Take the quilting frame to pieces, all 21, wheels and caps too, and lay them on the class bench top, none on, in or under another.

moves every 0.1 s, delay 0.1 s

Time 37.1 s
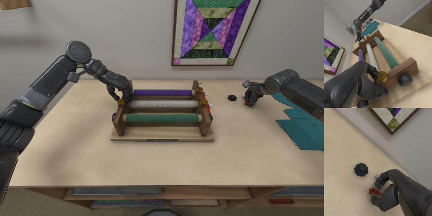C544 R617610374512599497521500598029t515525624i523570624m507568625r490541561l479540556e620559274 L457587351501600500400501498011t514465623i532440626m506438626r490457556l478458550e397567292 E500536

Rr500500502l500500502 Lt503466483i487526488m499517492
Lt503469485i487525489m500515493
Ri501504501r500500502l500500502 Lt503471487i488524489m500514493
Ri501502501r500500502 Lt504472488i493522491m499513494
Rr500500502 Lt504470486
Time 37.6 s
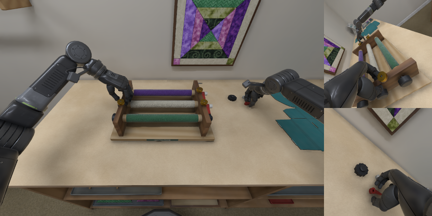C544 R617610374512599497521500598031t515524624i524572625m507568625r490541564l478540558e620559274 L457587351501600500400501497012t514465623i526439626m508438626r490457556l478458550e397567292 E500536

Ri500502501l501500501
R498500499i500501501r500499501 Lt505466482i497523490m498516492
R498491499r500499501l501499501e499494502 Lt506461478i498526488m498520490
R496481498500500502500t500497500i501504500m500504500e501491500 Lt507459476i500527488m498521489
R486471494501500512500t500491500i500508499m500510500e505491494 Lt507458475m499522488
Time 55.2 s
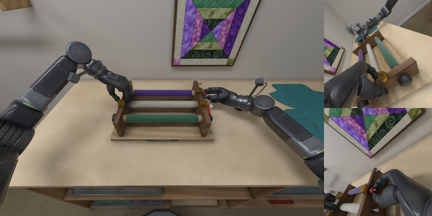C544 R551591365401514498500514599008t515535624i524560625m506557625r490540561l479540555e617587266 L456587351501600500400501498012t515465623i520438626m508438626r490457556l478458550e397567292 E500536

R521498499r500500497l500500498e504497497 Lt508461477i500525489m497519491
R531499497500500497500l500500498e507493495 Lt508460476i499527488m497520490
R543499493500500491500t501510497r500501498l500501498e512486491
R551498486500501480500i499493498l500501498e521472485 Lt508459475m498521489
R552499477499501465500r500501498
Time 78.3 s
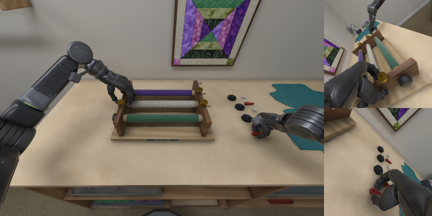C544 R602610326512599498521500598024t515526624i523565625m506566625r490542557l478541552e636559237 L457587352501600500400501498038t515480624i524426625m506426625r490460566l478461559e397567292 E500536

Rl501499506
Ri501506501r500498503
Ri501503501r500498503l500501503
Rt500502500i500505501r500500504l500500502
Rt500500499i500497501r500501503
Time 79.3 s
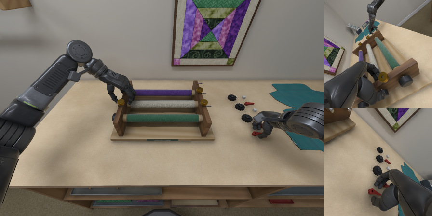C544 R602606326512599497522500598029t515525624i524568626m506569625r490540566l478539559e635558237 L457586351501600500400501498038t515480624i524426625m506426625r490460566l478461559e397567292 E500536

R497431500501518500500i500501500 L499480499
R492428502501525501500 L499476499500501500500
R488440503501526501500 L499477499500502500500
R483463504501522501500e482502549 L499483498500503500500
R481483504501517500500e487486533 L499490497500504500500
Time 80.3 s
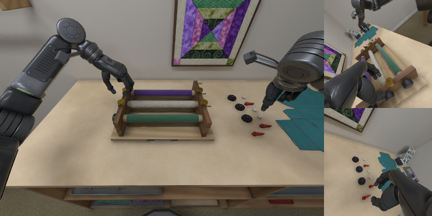C544 R589571330507600496577498564030t515524624i524569626m506569625r490540566l478539559e625543267 L457572350501600500400501507038t515480624i524426625m506426625r490460566l478461559e401559296 E500536

R464497509501525501500e466447532 L499493494500508500500e503497501
R459499511502529501500e457450535 L499494492500509500500t500501500e503497503
R451499514502535501500e443453539 L499497491500510500500
R440497517503542501500e424456544 L499498490500511500500
R433499519503546501500e413466542 L499504490500510500500
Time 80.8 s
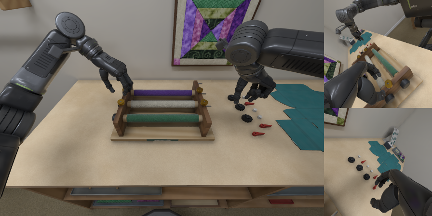C544 R566570337502600496599498513039t515520624i524574626m506574625r490540566l478539559e599518286 L457570347501600500403501523039t515480624i524426625m506426625r490460566l478461559e402558296 E500536

R431502519504546501500e411479534 L499510491500508501500
R444507515503537501500e425491524 L500511494500505500500
R465513508502523501500e452500514 L500509497
R485513503501511501500e477502506 L501503498
R497507500501504501500 L503500498500500501500
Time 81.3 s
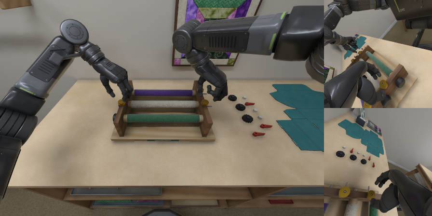C544 R543574344501600499592499460039t515520624i524574626m506574625r490540566l478539559e571512296 L457575344501600500405501531039t515480624i524426625m506426625r490460566l478461559e403560295 E500536

hold
hold
R500499499
hold
hold
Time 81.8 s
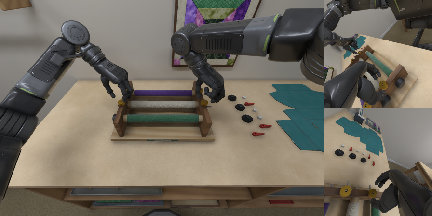C544 R542575344500600500591500459039t515520624i524574626m506574625r490540566l478539559e568513296 L457575344500600500405500531039t515480624i524426625m506426625r490460566l478461559e402560296 E500536

hold
R502499499 L502499499
L502499499
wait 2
R500505498 L501505499
R500511498t500504500i500496500m500497500 L501511499t500498500i500502500m501502500
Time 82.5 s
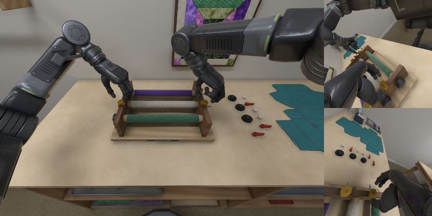C544 R543575344500600500591500459039t515520624i524574626m506574625r490540566l478539559e569513296 L458575344500600500405500531039t515480624i524426625m506426625r490460566l478461559e402560296 E500536

R501515499t500510500i500490500m500492500 L500515499t500492500i500508500m501508500
R501514500t500504500i500496500m500497500 L500514499t500489500i500511500m500511500
R501509499t501509498i500495499m500496499r500500499l501500499 L500509499t500495500i500504500m500501500
Rt502518495i499492497m500492497r500500497l501500497 Lt501494499i499502499m500502499r500500499
Rt503528491i498486496m499487496 L501499498t502484495i499506498m500506497r500500497l501500497
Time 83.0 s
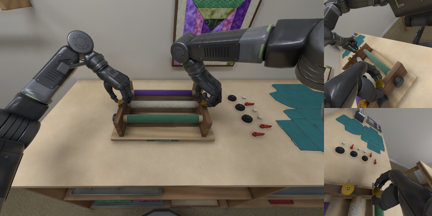C544 R543581344500600500591500459026t515526624i524567626m506568625r490540566l479539559e569516298 L458581344500600500405500531024t515473624i524434625m506434625r490460566l478461559e402564295 E500536

Rt503527490i498487496m499488495r500500497 Lt502478493i499510497m499511496
Rm499489496r500500497l500500498 Lt502484495i499508498m499507497r500500497
R502499498500487500500t502526490m500489496l500500498 L502498499500487500500t502481493i499510497m500509496r500500497l501499498
R502499498500465500500i498487496r500500497l501501498 L502498499500464500500t502480493l501499498
R502499498500447500500r500500497l501501498e523485486 L501498498501447500500t502476492i498512497m500510497r500500497l500499498
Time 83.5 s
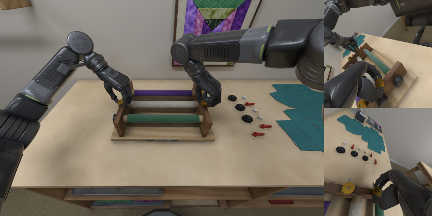C544 R543581344500600500595500470020t516530624i523565625m506565624r490540561l479540555e572514296 L458582344500600500402500519021t515471623i524435625m506435624r490460561l479460556e397565291 E500536

R502499498500441500500 L501498498501441500500m499511497r500500497l500500498
R502499499500441500500r500501497l500500498e535489481 L502499499500442500500t504475491i498513496m499512496l500500498
R503499499500443500500 L502499499500444500500r500499498l500499498
R503499499500443500500 L502499499500444500500
R503499500500442500500t501526490r499501499l500501499e550509476 L502499500500442500500
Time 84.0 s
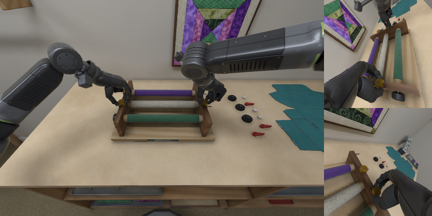C544 R543581344500600500583500556020t516530624i523564625m506565624r491541557l479540552e586509289 L458581345500600500424499435020t513471623i524436625m506435625r490460558l479459553e387565283 E500536

R502499500500442500500 L501499500500442501500t505475491r499499499l500499499
R502499500500443500500e547518474 L501499500500443501500
R502499500500443501500t500527490i499488496r500502499l500501499 L501499500500444501500
R502499500501448501500 L501499500500448501500t506475491i497512496r500499499l500500499e529480525
R502499500501453501500 L501499499500453501500e526466521
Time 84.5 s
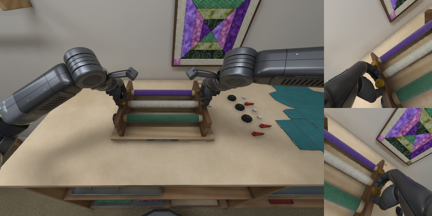C544 R542581344501600499498501600020t516529624i523564625m506565624r490542556l478542551e608517278 L458581345501600500513500401020t513471624i525436625m506435625r490458557l478458552e393562290 E500536

R502499500501457501500 L501498499500457501500e523459517
R501499500501457501500e513528499 L501499499499458501500e527452515
R501499501501458500500e509539507 L500499499499458501500e529445511
R501499501500456500500e503546515 L500498499499456501500e533445508
R501499501500453501500e494548522 L500498499499452500500e538453506
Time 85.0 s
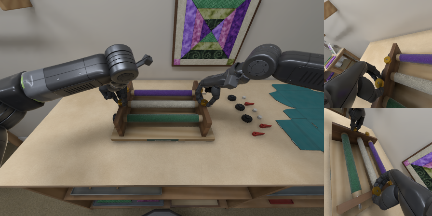C544 R542581344501600500424501564020t515529624i524564625m506565625r490543556l478542551e617535277 L458581345500600501583500444020t514471624i523435625m506435625r490458556l478458551e409536299 E500536

R501499501500449501500 L500499499499448500500e542459506
R501499501500444501500 L499498499499444501500e544467504
R500499500500442500500t500522492i498489497m500490496 L499498499499443501500t504478493i498511497m500510496r500499500e543475503
R499499500500458501500t500509498i499495499m500495499 L500498499500459500500t501491498i499505499m500504499e531484502
R499498500t500499500i500499500m500499500e485505513 L500497499t499500500i500499500m500499500r500501500e515487500
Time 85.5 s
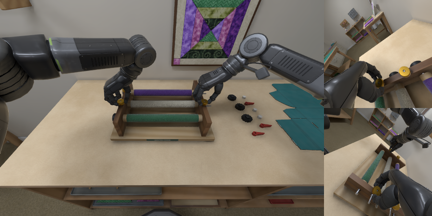C544 R543581344500600500401500488020t515531624i524565625m506566625r490543556l478542551e608544288 L457581344500600500597500524020t515471624i523435625m506436625r490458556l478458551e425522300 E500536

R499498499500514500500t500498500i500501500m500501500e509503493 L500497499500515499500t500501500m500499500r500501500e505478492
R500500499500541499500t499498500i500501500m500501500 L499499499500542500500t500502500i500499500m500499500e493473485
R501499498501554499500t499499500i500502500m500503500 L499499498500554500500t500502500i500498500m500498500
R500499498501554500500t500497500i500503500m500504500e526488472 L499499498500553500500t500504500i500496500m500497500
R498498500501551501500i499503499m500503499 L499499499500550500500
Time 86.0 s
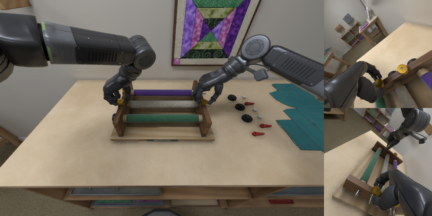C544 R543581344501600500403501525027t515527624i525568626m506569625r490543556l478542551e615543280 L457581344500600500599500486027t514474624i524432625m506432625r490458556l478458551e421511293 E500536

R498499500501549501500e511482483 L499499500500549500500r500500502l500501501
R498498499500546500500t500498500i500501500m500499500r500499501l500500501 L499499499500546500500r500500504l500502504
R499498499500546500500r500498504l500498504 L499499499500545499500r500501503l501503504
R499499499500546500500i500500501m500499500l500499503e491482506 L499500498500546499500r500501506l501501505
R498499499501548500500i499500500r500499507l500499504e484478511 L499499499500548499500
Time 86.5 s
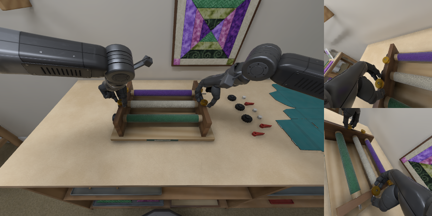C544 R543581344500600499454501589032t515524624i525571625m506570625r490541558l478541553e617535276 L458581345500600500555500417032t514477624i524429625m506430625r490459560l478461554e402512285 E500536

R498498499500551500500m500501500r500499505 L499499499500551499500r500501504l500500503
R499499499500553500500r500500504l501498504e469480524 L499500499500552499500r500500502l501501502
R500499500500551499500r500500502 L498500500500550499500r500500502l500500502
R500499500500547499500r500500502l501499503 L499499500500546499500
R500499499500544499500e464490523 L500499500500542499500l500500501e485518493
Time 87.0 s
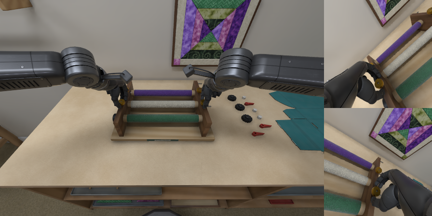C544 R543581344499600500531500595032t515523624i524571625m506571625r490541564l479539558e606527285 L458581345500600500478499402032t514477624i524429625m506430625r490460565l479461558e387521277 E500536

R500499498499543500500 L501498499500542499500
R500499498499543500500e463489518 L500498499500542500500e493533506
R500500498499543500500e458479513 L500499499500543500500e497545514
R500499499499547499500e453472509 L500500500500547500500e506548521
R500498499499551499500t500501500i500499500m500499500e452477508 L500499499500551499500t501499500i500501500m501502500e517539527
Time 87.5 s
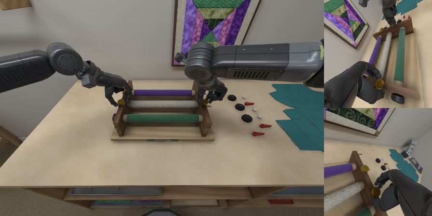C544 R543581344499600500588500548032t515523624i524571625m506571625r490540566l479539559e589520294 L458581345499600500418499442032t514477624i524429625m506430625r490460566l479461559e382535278 E500536

R501498499500555500500t500504500i500496500m500494500e456490510 L500499499499555499500t501496500i500505500m501505500
R501499499500557500500m500496500e461499510 L501499499500558500500m500505500
R501499499500541500500t500504500i500496500m500496500 L503498499500543500500i500505500m500505500
R501499499500519500500t500504500i500496500m500496500 L502499498500520500500t500497501i501500500m500500499
Rt500499500i500496500m500501500 Lt500493498i500503499m500503498
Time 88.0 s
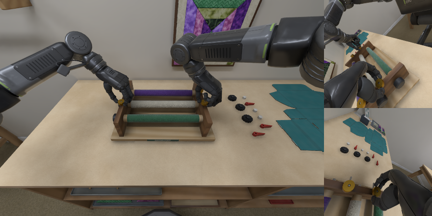C544 R543581344500600500591500460025t515527624i524566625m506567625r490540566l479539559e569515297 L458581344501600500405501530025t515474624i524434625m506435626r490460566l479461559e395546291 E500536

Rt500503500i500499500m500499500 L500498498t501482495i499508498m499508497r500500497l501499498
Rt501514496i499495498m500494497r500500498l500500499 Lt503474490i498513496m499513495
R501500499500491500500t502520494i499493497m500491497r500500497l500500497 L502498499500491501500m499513495r500500497l501500497
R501500499500469500500t501513496i499495498m500494498l501500497e509489492 L501498499500469501500t503474491i498513496m500514495r500500497l500500498
R502499499500450500500t501515496i499493498m500493498r500500497 L501498499501451501500l500500498
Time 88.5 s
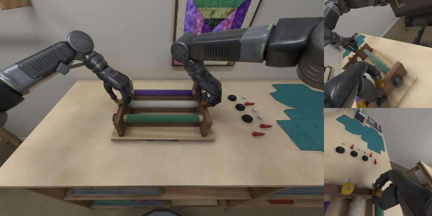C544 R543581344500600500594500467021t516529624i524565625m506565625r490540564l479539557e571513296 L458581344500600500403500522020t515471624i524436625m506436625r490460563l479461557e392546289 E500536

R502499499500445500500t501518495i499491498m500492497r500500497l501501498 L501498499501445500500r500500497l500500498e469490470
R502499499500447500500t501521493i499490497m499491496l500500498 L501499499501447500500r500500497l500499498e477483474
R502499499500451500500t501524491i498489497m499490496r500500497l500500498 L501499499500450500500
R502499499500453500500t501527490i498488496m499489496l500500498e534497483 L501499499500452500500t504474490i498512496r500499497l500499498
R502499499500455501500r500501497l500501498 L501499499500454500500
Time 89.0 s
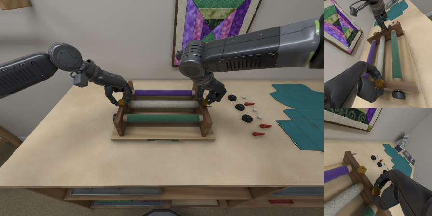C544 R543581344500600500584500554020t516529624i523564625m506564624r490540560l479539554e586509288 L458581345500600500422500437020t514471624i524437625m507436625r490460559l479459554e382539278 E500536

R502499500500454501500t501526490l500501498 L501499499501454500500e506479501
R502499500500454501500 L501499499500453501500r499499499l500499498
R502499499500452500500r499501498l500501499e541515478 L501499499500451501500e521477515
R502499500500448501500 L500499500500447501500
R502499500501448501500e536522479 L500499499500447501500t505474490r500499499
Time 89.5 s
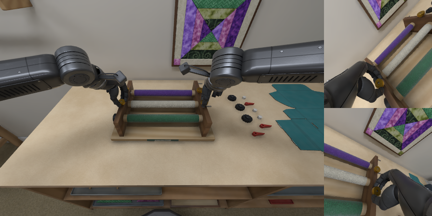C544 R542581344501600499525501597020t516529624i524564625m505564624r490541557l479541552e602513280 L458581345501600500485500401020t514471624i524437625m507436625r490458556l478458551e385531280 E500536

R502499500501452501500 L500499499500451501500
R501499500500456501500t499525491r500501499 L500498499500455501500
R501499500500458501500 L500499499500457501500e538491522
R500499500500458501500e512535504 L500499499499457501500
R500499500500458501500e507544512 L500498499499457501500e541483515
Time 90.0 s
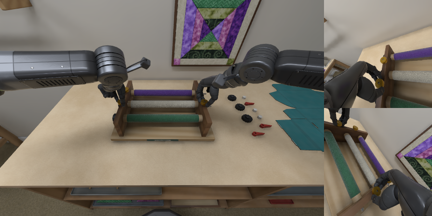C544 R542581344501600500440500580020t516529624i524564625m505564625r490543556l478541551e617527274 L458581344501600501568500427020t515471624i524436625m507436625r490457556l478458551e405523292 E500536

R501499501499455501500e499549519 L500499499499454501500e547473510
R501499500499451501500e489545525 L500499499499451501500e551471507
R501499500499446501500 L500498499500446501500e548482507
R500499500500443500500 L499498499500443501500e543495509
R500499500500448500500t499515495i499492498m501493497 L500498499500448500500t502484496i498508498m499509497e533503509
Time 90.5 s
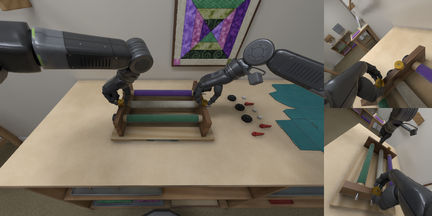C544 R542581344501600500402501518020t516530624i524565625m505565625r490543556l478541551e613544283 L457581345500600500600500494020t516471624i524436625m507436625r490457556l478458551e423514296 E500536

R500498500499468501500t500502500i500498500m500498500 L500497499500469500500t500497500i500501500m500501500
R500498499499497500500t500499500i500501500m499500500 L500497499500499500500t500501500i500499500m500499500
R500499499499530500500t499498500m499501500 L500499499500530500500t500501500i500499500m500499500
R500500499500550500500t499498500i499502500m500502500 L500499499500550499500t500502499i500498499m500498499e478485487
R500499498500555500500t500498500i499502500m500503500 L499499498500555499500i500498499m500498499
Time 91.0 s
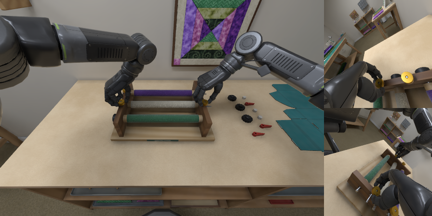C544 R543581344501600500401501487024t516527624i524567625m505566625r490543556l478541551e608545287 L458581344500600500597500524024t516473624i525434626m506434626r490457556l478458551e430514297 E500536

R499498498500553500500t500497500i500503500m500504500e522484474 L499499499500552500500t500504500i500495500m500496500r500501502l500501502
R499498500500550501500 L499500500500549500500t499503500m500496500r500501503l500501503
R499499500500547501500m500501500 L499500500500547500500r500502507l501502506e465496483
R499499499500546500500t500498500m501500500r500500503l500499502 L499499499500546499500t499501500i499500500m500499500r500501506l500501504
R498498498500547500500r500499503l500498505e495481501 L499499498500546499500r500501503
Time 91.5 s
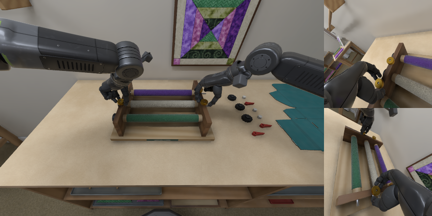C544 R543581344500600499433501575031t515524624i524571625m505570625r490543556l478541551e618537276 L458581345499600500574500433033t515477624i524429625m506429625r490459561l478460555e410509287 E500536

R498499499501548500500r500498507l500499504e488478507 L498499498500546499500r500500502l500500502
R498499500501549500500r500499504 L498499499500548499500r500500502
R499499500500552500500r500500504l501500502e472479522 L499500499500552499500e458520478
R499498500500553500500m500501500r500500502 L499500499500553499500r500500502l501500501
R500498500500549499500r500500502 L499499499500548499500l501500501
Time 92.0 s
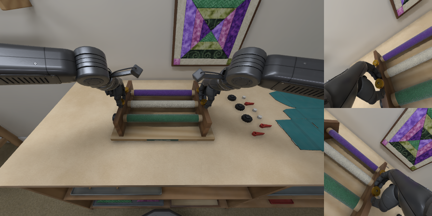C544 R543581344499600500504500600032t515523624i524571625m506570625r490541562l478540556e611529281 L458581345500600499506499400033t515477624i524429625m506429625r490460564l478460558e393515279 E500536

R500499499499545499500r500500502l500500502e464488524 L499499500500543499500
R500500499499543499500r500500502 L500499500500541499500l500501501
R500499499499543499500l500500502e463492520 L501499500500542499500e489533505
R500500498499543500500r500499501e461485515 L501499499500543500500e494544510
R500500498499545500500e457476510 L500499499500546500500e501550518
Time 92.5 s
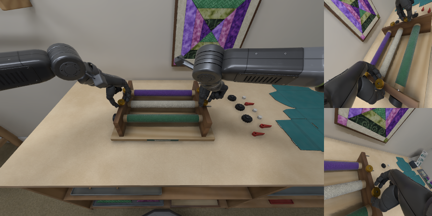C544 R543581344500600500579500561033t515523624i524571625m506571625r490541566l478539559e590521293 L458581345500600500428500431033t515477624i524429625m506429625r490460566l478461559e382532277 E500536

R501499499500549499500e454477509 L499499499500550500500e511546524
R501497499500554499500t500504500i500495500m500496500e454484509 L500498499500554499500t500497500i500504500m500505500
R501499499500558500500m500495500e457493509 L501500499500558499500t500491500
R501499499500551500500t500504500i500495500 L502498499500551499500i500504500m500505500
R501499499500529500500t500504500i500495500m500495500 L503498499500531500500t500497500i500505500m500505500
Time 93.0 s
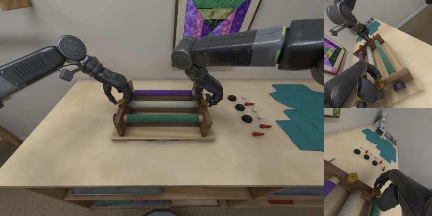C544 R543581344500600500599500484027t515525624i524567625m506568625r490540566l478539559e573514296 L458581345500600500400500504027t515474624i524432625m506432625r490460566l478461559e390545287 E500536

Rt500504500m500495500 Lt500503500m500501500
Rt500503499i499498499m500499499 Lt500497499i500501500m500502499
Rt501514496i498494498m500495497r500500498l501500498 Lt501484496i499504499m500505498r500500498l501499498
R500499499500498500500t502525491i498490496m500491495r500500497 L500499499501498501500t502473491i499508497m499511495r500500497
R500499499500481500500t502528490i498487496m500489496r500500497l501500497 L501499499501480501500t503470490i498512496m499512495l501500497
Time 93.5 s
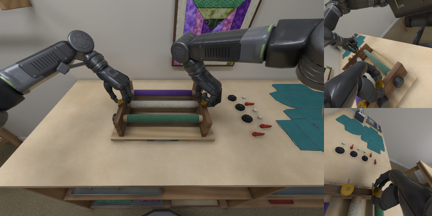C544 R543581344500600500591500459022t516527624i524564625m506565625r490540566l478539559e569516298 L458581344500600500405501531023t515473624i524435625m506435625r490460565l479461559e396546292 E500536

R501498499500458501500i498486495m500488495r500500497e515486489 L501499499500458501500t503472490r500500497l500500498
R501498498500447501500r500500497l501500498 L501498498500447500500i498513496m500512495r500500497l500500498
R502498498500446500500r500500497l500500498 L501499499501446500500l501500498e474484472
R501498499500449500500r500500497l500500498 L501499499501448500500m500513495r500500497l501499498
R502498499500452500500 L501499499501452500500
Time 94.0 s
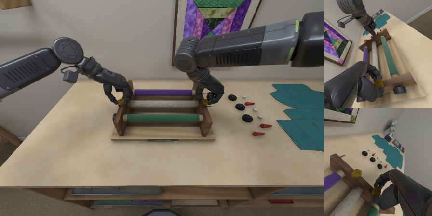C544 R543581344500600500595500532020t517529624i524564625m506564624r490540560l479540555e582510291 L458581345499600500409499458020t515471624i524436625m506436625r490460561l479461555e383541279 E500536

R502499499500454500500r500501497l500501498e536501482 L501499499500454500500r500499497l500500498e497484490
R502499499500455500500 L501499499500454500500l500500498
R502498499500454501500 L501499499500453500500e510478503
R502498499500452501500t500526490m499489496r500501499l500501498 L501499499500452500500
R502499499500449501500e542518477 L501499500500449500500r499499499l500499499
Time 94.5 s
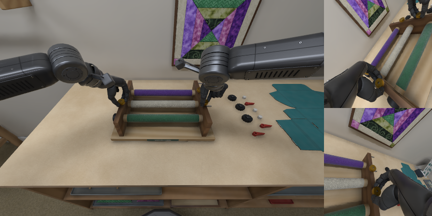C544 R543581344500600499549500587020t517529624i524564625m506564624r490541557l479541553e597511284 L458581344500600500460500408020t515471624i524436625m506436625r490459558l479460552e383534277 E500536

R502499499500447501500 L501499500500446500500
R502499499501450501500r499501499 L501499500500449501500e536481525
R502499500501454501500 L501499500500453501500r500499499l500499499
R502498500500457501500 L500498499500456501500
R501498501500459500500t499525490r500501499e512527500 L500499499500457500500
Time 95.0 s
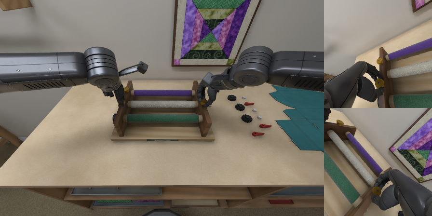C544 R542581344501600500458500591019t517529624i524564625m505564625r490542556l478541551e615524274 L458581345500600500551500414020t515471624i524436625m506436625r490458556l478458551e400524290 E500536

R501498501500458500500e508537507 L500499499500457500500e537490517
R501498500500457501500e503546514 L500499499499457500500e542478511
R501498501499453501500e494548521 L500499499499453500500e547472507
R501499501499449501500 L500499499500449500500e548478507
R501499501499445501500t498525490 L499499499500445500500e545489508
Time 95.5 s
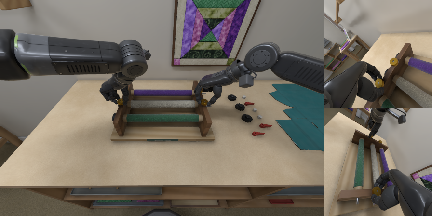C544 R542581344501600500410501543019t517529624i524564625m505564625r490543556l478541551e616540279 L457581345500600500594500467020t515471624i524436625m506436625r490458556l478458551e416517295 E500536

R500498500500443500500t498522492i498488496m501490496 L499498499500443500500t503477492i498512496m500511495r500499500e539499509
R500498500500459500500t499509498i499495499m500496499e471509526 L500498499500459500500t501490497i499505498m500505498
R500497500499482500500t500499500i499500500m500499500 L500497499500483500500t500501500i500499500m500499500r500501500
R500498500499515500500t500499500i500501500m499501500 L499498498500516500500i500499500r500501500e497493496
R500499499499542500500t500498500i500501500m500501500 L499499498500542500500t500502500i500498500m500499500
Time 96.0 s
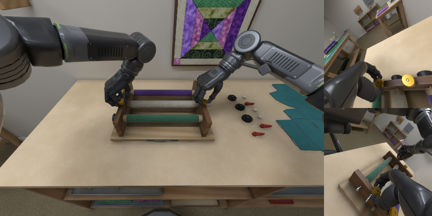C544 R543581344500600500404500472023t517528624i524566626m505565625r490543556l478541551e606546289 L458581344500600500592500539023t514472624i524434625m506434625r490458556l478458551e431514297 E500536

R501499498500555500500t500499500i500501500m500502500 L500499498500554500500t500502500i500498500m500498500
R500499498500555500500t500496500i500503500m500505500r500500501e526486471 L500499498500554499500t500504500i500496500m500496500l500500501e471488485
R499499500500551501500t499496500i499504499m501505499r500497503l501498503 L499499500500551499500i500496500m500495500r500501502l500501501
R499499500500548501500r500498506l501498505e510480484 L498499500500548500500m500497500r500501506l501502505
R499500499500546500500t499499500m501501500r500499504l500499504 L499500499500546500500r500501505l501503505
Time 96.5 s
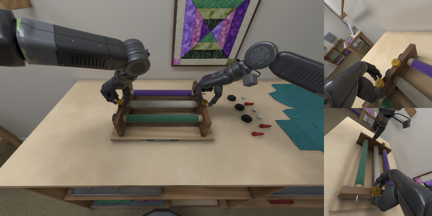C544 R543581344501600500413501550030t517524624i524570625m505570625r490542557l478541551e617541278 L457581345500600500591500460031t515476624i524430625m506430625r490458556l478458551e419508291 E500536

R499499499500546500500i500500501r500500506l500499505 L500499499500545500500l501501505e461503482
R498498499500547500500 L499499499500545499500m501500500r500500502l500501504
R498498499500548500500t499500500i500499500r500500504l501500504e484480512 L499499499500547499500r500500502l500500503e459512480
R499499499500551500500 L499500499500550499500r500500502
R499499500500554500500 L499499499500553500500r500500502
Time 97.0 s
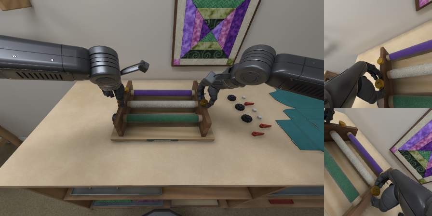C544 R543581344500600499486501599033t516523624i523571625m506571625r490540565l479539559e613530280 L458581345500600500524500403034t515477624i524429625m507429625r490459563l478461559e395513280 E500536

R499499500500551499500e465483526 L498500499500550499500r500500502e466523482
R499499500500546499500 L499499500500546499500r500500502
R500499499500543499500 L499499499500542499500
R501500498499543499500e464493521 L500499499500542499500e486530501
R501500498499543499500e462488518 L501499500500542499500e490541508
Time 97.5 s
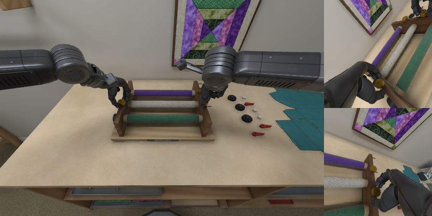C544 R543581344500600501564500577033t515523624i523570625m506571625r490540566l479539560e596524291 L458581345499600500445500417034t515477624i524429625m507429625r490459566l478461559e383525275 E500536

R500499499499543500500e459477512 L500499500500543500500e496547515
R500499499499547500500e453472508 L500500499499547500500e506550521
R500497499500551500500m500499500e451473506 L500499499500552500500t500498500i500502500m500502500
R501499498500556499500t500504500i500496500m500493500e453486508 L500500498500556500500t500495500i500505500m500505500
R501499499500558500500m500496500e462500510 L501497499500558499500m500505500
